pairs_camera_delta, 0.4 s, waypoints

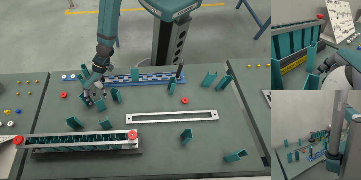R -183 46 749, 25 86 44, -92 35 -17, 36, tips 15 12 124, 15 82 126, 6 44 74. Base. Camera 773, -4 -50 -86

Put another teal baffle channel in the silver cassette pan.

position x=-1 y=-12 z=-21 grip=+1 thumb thumb_x=+0 thumb_y=+0 thumb_z=+0 index index_x=+0 index_y=+0 index_z=+0 middle middle_x=+0 middle_y=+0 middle_z=+0 | base forward=+0 left=+0 turn_left=+0.0
